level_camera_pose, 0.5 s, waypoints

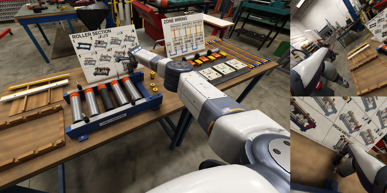R -98 524 729, -1 100 0, -32 0 95, 32, tips 15 23 125, 23 70 126, 6 70 125, -10 40 66, -21 39 60. L -530 170 89, -19 91 38, 41 42 -81, 96, tips 15 12 123, 21 -106 124, 4 -106 125, -13 -107 122, -28 -104 102. Base. Camera 544, 0 72 69, 100 0 0
R476631432499600500468500595032t500500500i500500500m500500500r500500500l500500500 L368542272481591538541542419096t500500500i500500500m500500500r500500500l500500500 B500500500

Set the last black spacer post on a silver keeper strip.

R476631432500600500468500595013t500510500i500489500m500490500 L367543272481591537541541419096
